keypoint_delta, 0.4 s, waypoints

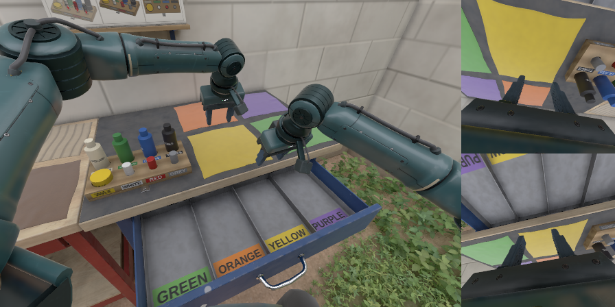R 106 341 405, -17 90 40, -92 0 -39, 53. L -36 298 540, -14 92 37, -94 -1 -33, 53. Base. Head 17 39. Camera 1286, 0 63 78, 100 0 0

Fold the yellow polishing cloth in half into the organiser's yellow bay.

R439564566489484527489484526 L505598585485482526482481535
